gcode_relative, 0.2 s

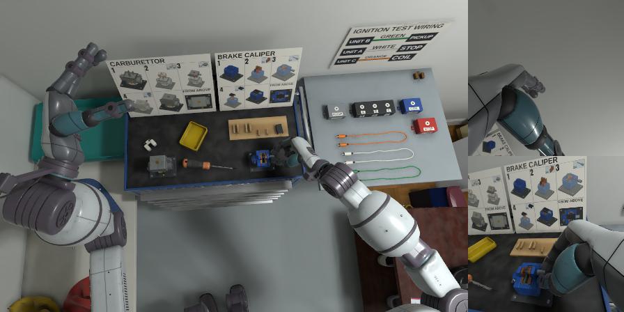R 656 -394 76, 17 63 -76, 96 -28 -1, 0, tips 22 43 153, 24 71 154, 9 56 79. L 757 -32 610, 34 -93 17, -94 -32 14, 119, tips 21 14 152, 30 -130 154, 6 -130 154. Base. Camera 443 -180 1077, 24 -7 -97, -26 -96 0

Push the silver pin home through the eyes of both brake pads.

T1 G91 G1 X0.8 Y2.9 Z-0.5
